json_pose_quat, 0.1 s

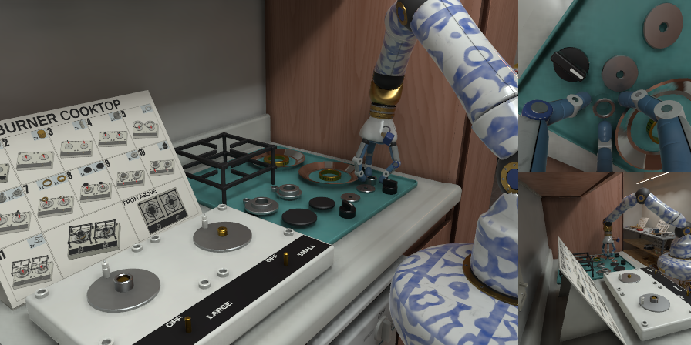R 471 -312 27, 3 13 -99, 98 18 6, 39, tips 0 -27 147, 24 14 146, -24 14 147. Base. Camera -45 715 472, 61 -71 -36, -76 -65 -2
{"arm": {"position": [0.471, -0.312, 0.027], "rotation": [0.028, -0.638, -0.767, -0.061], "gripper": 0.039, "thumb": [0.000, -0.027, 0.147], "index": [0.024, 0.014, 0.146], "middle": [-0.024, 0.014, 0.147]}, "base": [0.000, 0.000, 0.000]}

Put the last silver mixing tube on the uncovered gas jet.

{"arm": {"position": [0.470, -0.311, 0.024], "rotation": [0.028, -0.639, -0.767, -0.061], "gripper": 0.038, "index": [0.023, 0.014, 0.146], "middle": [-0.024, 0.015, 0.147]}}
